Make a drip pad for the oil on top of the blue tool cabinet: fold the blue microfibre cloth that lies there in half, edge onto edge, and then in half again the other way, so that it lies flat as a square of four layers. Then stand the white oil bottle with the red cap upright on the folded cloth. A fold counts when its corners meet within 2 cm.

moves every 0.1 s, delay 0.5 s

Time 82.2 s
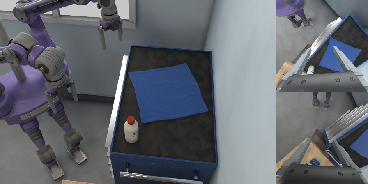C553 R428726402500600500578500563080e342699441 L468723485500600500578500563080e375692508

hold
R500496500e500496500 L500497500
R501488499e499487500 L501489499e500489499
R501481499e496476500 L501481499e499481499
R501479498500500500500e494470501 L501478498e498477499
R501481499e491469501 L501481499500500500500e496477499
R500487501e492475502 L500488501e496483499
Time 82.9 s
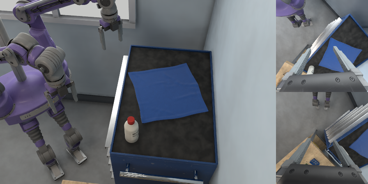C553 R427724402500600500578500563080e342699441 L468721485500600500578500563080e375691508

R499497502e494487501 L498496502e496492500
hold
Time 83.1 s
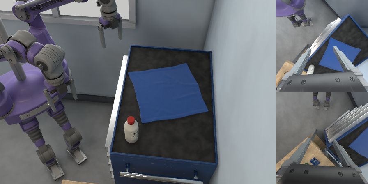C553 R428721402500600500578500563080e342694440 L468718485500600500578500563080e375687507

hold
hold
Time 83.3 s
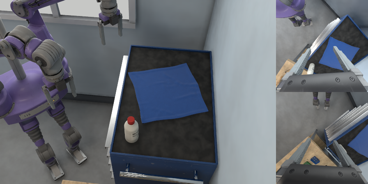C553 R428716402500600500578500563080e341687440 L469713485500600500578500563080e375682507

hold
R509505500499501499460 L504506500501492501460
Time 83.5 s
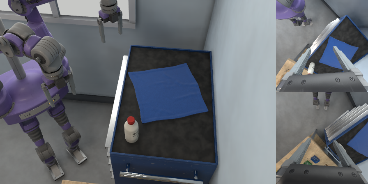C553 R428715402500600500578500563080e339683441 L469712485500600500578500563080e373680507

R515511503497503497460 L505511502501484501460
R517512505496503497460 L506513503501482501460
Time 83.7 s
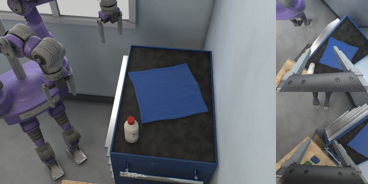C553 R427716402500600500578500563080e339684441 L468712485500600500578500563080e373680507

R518511505495503497460 L505512503501482501460
R518511504495503497500 L505512502501482501460
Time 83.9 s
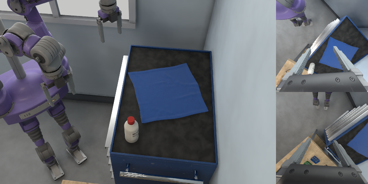C553 R428715402500600500578500563080e339684441 L468712485500600500578500563080e373680507

R518511504496503497500 L506512502501482501460
R518511505496503497500 L506512503501482501470
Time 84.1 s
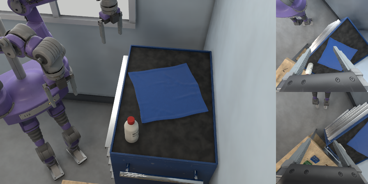C553 R431718403502600498579500561071e339684441 L469715485499600501570500572073e374680507

R518511506496504497500 L506512503501482501500
R517511506496504497500 L505512503500482501500
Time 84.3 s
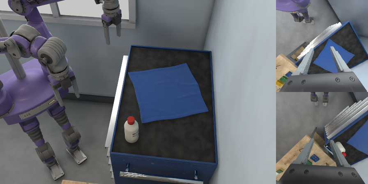C553 R435720404504600494581500559043e339684442 L470717486498600501559500581044e374680507

R517512506496503497500 L505513503500482502500
R518512506495503497500 L505513502500482502500
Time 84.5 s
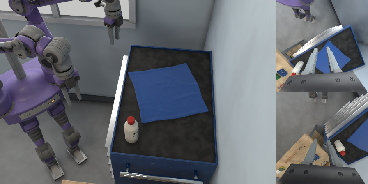C553 R439723405506599491582500557031e340684442 L472720487497600502547500588016e375680506

R518512506495503497500 L506512502500482501500
R517511506496503497500 L506512503500482501500
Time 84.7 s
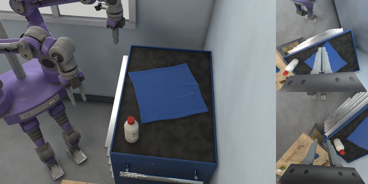C553 R443726406508599487584500555031e341684443 L473723487496600502534499594000e376680506

R517511506496503497500 L505513503500482502500
R518512506495504497500 L505513502500482502500
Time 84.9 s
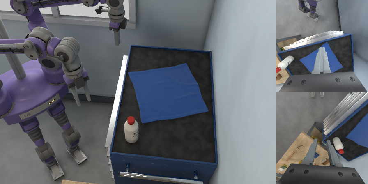C553 R447728408510598484585500553031e342685443 L474726488495600501521500598000e377680506

R518512506495504497500 L506513502500482501500
R517512506496503498500 L506513502500482501500
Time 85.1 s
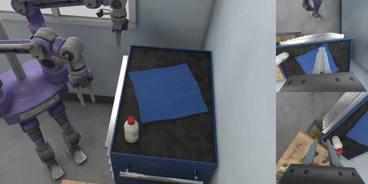C553 R451731409512597480586500550031e343685444 L475729489494600501507500600000e378680505

R517512506496503498500 L505513502500482501500
R518513505495503498500 L505513503500482501500
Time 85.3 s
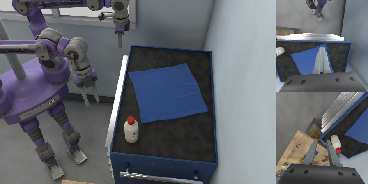C553 R454734411513596476588500548031e345686444 L476732489492600499492500600000e379680505

R518513505495503498500 L506513503499482501500
R517512504495503498500 L506514503499482501500
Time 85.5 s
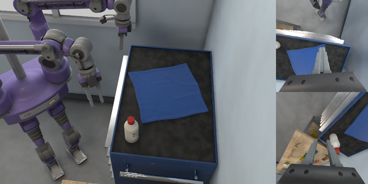C553 R459737412515595471589500545031e347686445 L478735490491600498475500597000e380680505

R517512503495503498500 L505514502499482501500
R518512503496503498500 L505513502499482501500
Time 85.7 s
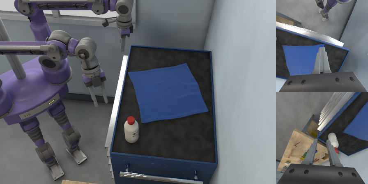C553 R462739413515594469590500543031e350687445 L479738490491600497465500594000e381680504

R518513503496503498500 L506513503499482501500
R518513503495503498500 L506513503499482501500
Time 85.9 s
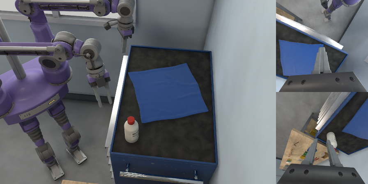C553 R466742414516592465591500541031e353689446 L480740491491599495452500588000e382680504

R518512502495503498500 L505513503499482501500
R518512501495503498500 L505514503499482501500
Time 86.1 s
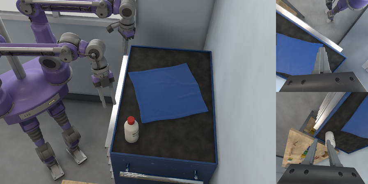C553 R470745415517591461592500539031e356690447 L481744491490599493440500580000e383680504

R518512501495503498500 L506514502499482501500
R518513501495502498500 L506513502499482501500
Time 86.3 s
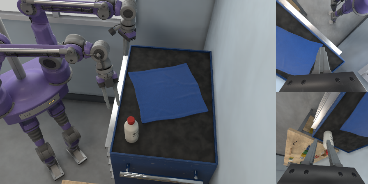C553 R474748416517589458593500537031e360692447 L482747492491599491429500571000e384680504

R518513500496502498500 L505513502499482500500
R518512499496503498500 L505513503499482500500
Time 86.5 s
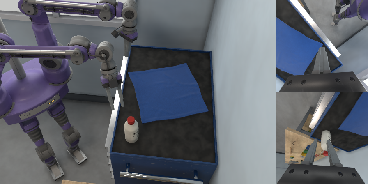C553 R478750416517587454594500535031e363695448 L484750493491599489420500560000e385680504

R518512499495503498500 L505513503499482500500
R518513500495502498500 L506514502499482500500
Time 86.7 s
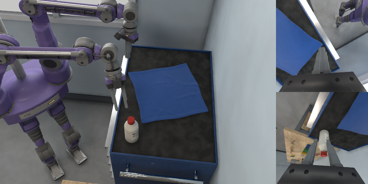C553 R482753417517585450595500532031e367697449 L485753493492599487412499548000e386680504

R518513500495502499500 L506514502498482500500
R518514500495503499500 L505514503498482500500
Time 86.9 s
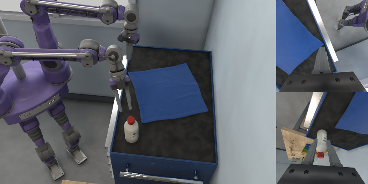C553 R486756417518583447595499531031e371700450 L486756494494599485406500535000e387680504

R519514500495503498500 L505514503499482500500
R518514501495503498500 L506515503499482500500
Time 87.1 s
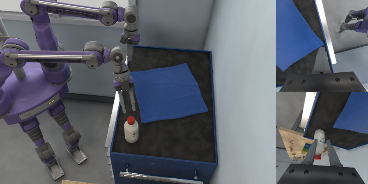C553 R490759417518581444596499528031e375704451 L487759494496599484402500522000e387680504

R516513501495503499500 L505514502499483500500
R511508501 L503509501499489500500
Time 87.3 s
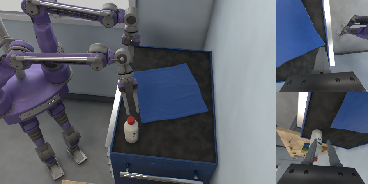C553 R494762417517578440596499527031e379709452 L489762495498598482400500508000e388680504

R505503501 L501504500
hold
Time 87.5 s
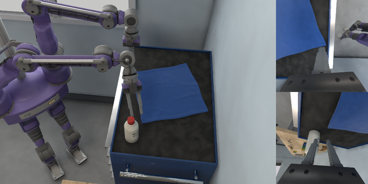C553 R499765417517576437597499525031e384714453 L490765496501598481400500494000e388680504

hold
hold
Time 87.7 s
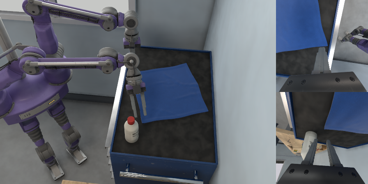C553 R503769417516573433598499522031e388720454 L491769496504598480402499478000e389680504

hold
R500508503 L498507494499500504500
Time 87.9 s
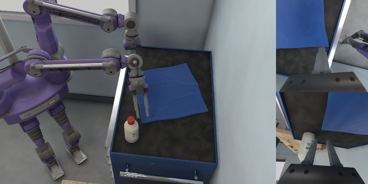C553 R504769417516573433598499522031e390723455 L491770496504598480403499477000e389680504

R499516506 L497515489498499508500
R500519505 L499519490499500507500
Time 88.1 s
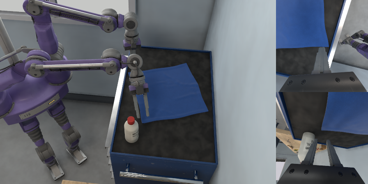C553 R503769417516573433598499522031e390723455 L491770496504598480403499477000e389680504

R500519503500499500500 L499519494499500504500
R499517502 L499516497
R499514501500500500500 L499514499
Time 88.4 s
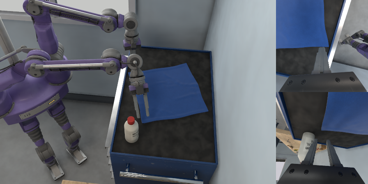C553 R503769417516573433598499522031e390722455 L491770496503598480403499477000e391680504

R500512500 L500511500
R501510500 L500509500
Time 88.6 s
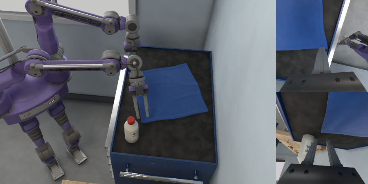C553 R503773419516573433597499522031e389722455 L490774493497598478403492476000e395681504

hold
R501507500 L501505500
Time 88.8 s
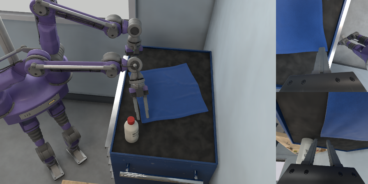C553 R503778419517573433597499523031e389722455 L490778492495597478403490477000e398681504

hold
hold
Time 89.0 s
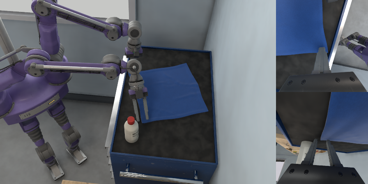C553 R503780420517572433597499523031e390723455 L490781492495597477403490477000e399681504

L502503500500500501513
L503502500500500501526
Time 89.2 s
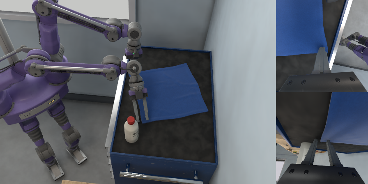C553 R503781419517572433597498523032e390723455 L490781492496597477403490477000e399681504

L503502500
L504502501501500500523
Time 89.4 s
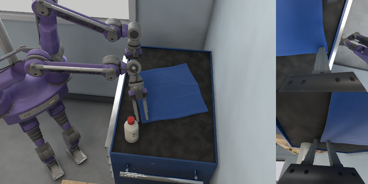C553 R503781420518572432597498523032e390722455 L490781492495597477403490477000e399681504

hold
L504503500
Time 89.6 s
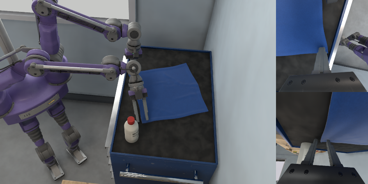C553 R503781420518572432597498523032e389722455 L490781492495597477403490477000e399681504

hold
hold
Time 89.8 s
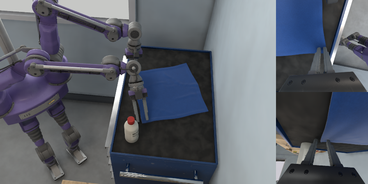C553 R503781420518571432597498523032e389722455 L490781492495597477403489477023e399681504

hold
hold
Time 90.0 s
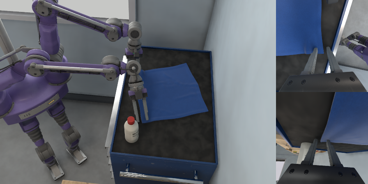C553 R503781420518571432597498523032e389722455 L490781492495597478403490477031e399681504

R501504500 L502503500501500495500
R501502500501500502490 L502503500502500490490
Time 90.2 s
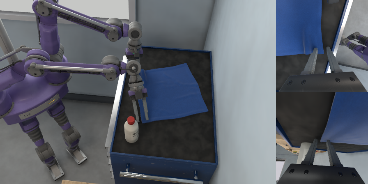C553 R503781420518572432597498523032e389722455 L491781492495597478403490477031e400681504

L501503500502500493500
R501502500501500501479 L501503500501500497479
R501503500 L501503500
R500504499501500501494 L500503500500500500494
